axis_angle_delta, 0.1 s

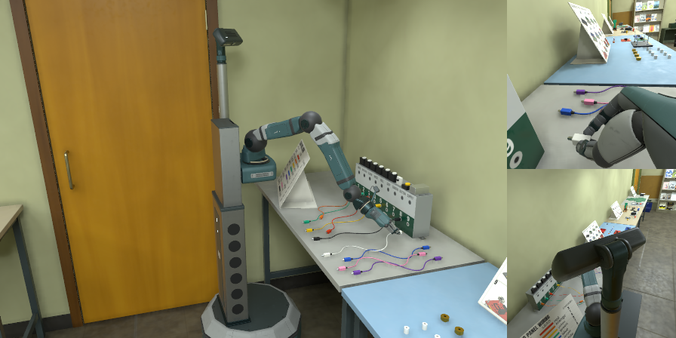R 501 -569 47, 70 -10 -70, -16 -99 -2, 0, tips 16 36 123, 16 58 124, 7 45 63. Base. Camera -444 -1901 812, 24 92 -30, 97 -26 -3

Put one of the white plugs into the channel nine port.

position: 0.6 3.5 0.8; rotation: 0.06 -0.42 0.90 1.7; thumb: 0.2 2.1 -0.9; index: 0.4 -2.1 -0.9; middle: 0.0 0.0 0.1
